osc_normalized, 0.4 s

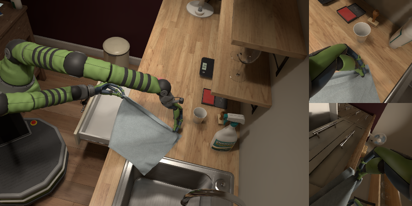R 363 621 927, 73 66 -17, -67 74 0, 0, tips 11 32 146, 21 37 142, 6 46 146. L 694 741 956, 55 -26 -79, 27 -84 47, 0, tips 11 -34 146, 23 -38 142, 5 -44 145. Camera 1200 160 2098, -48 40 -79, 54 84 10

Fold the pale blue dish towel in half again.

[0.028, 0.053, -0.112, -0.002, 0.003, 0.012, 1.00, 0.000, 0.000, 0.000, 0.000, 0.000, 0.000, 0.000, 0.000, 0.000, 0.033, 0.075, -0.072, 0.000, 0.000, 0.000, 1.00, 0.000, 0.000, 0.000, 0.000, 0.000, 0.000, 0.000, 0.000, 0.000]
